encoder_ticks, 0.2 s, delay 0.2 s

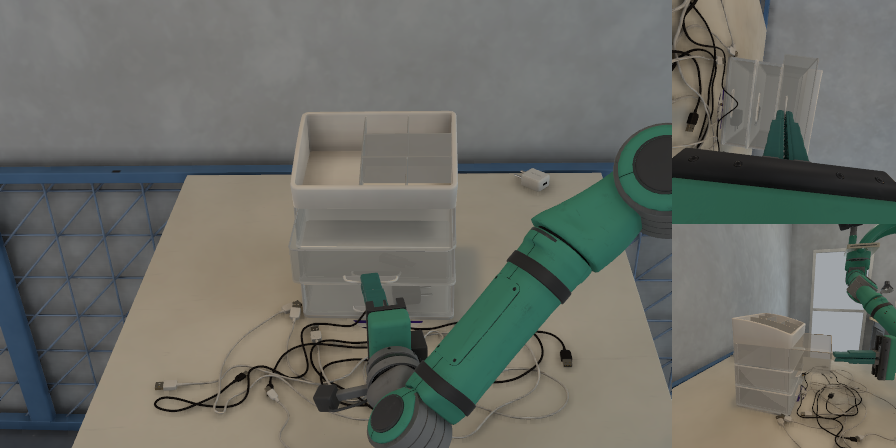R joints -82 78 -128 47 -145 110 39, 190 753 154, 98 20 -2, 2 0 100, 3. Camera -797 679 905, 83 10 -55, 8 -100 -5
1115,2937,588,2588,403,3298,2494,3

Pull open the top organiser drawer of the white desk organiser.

1113,2935,588,2584,403,3298,2493,22
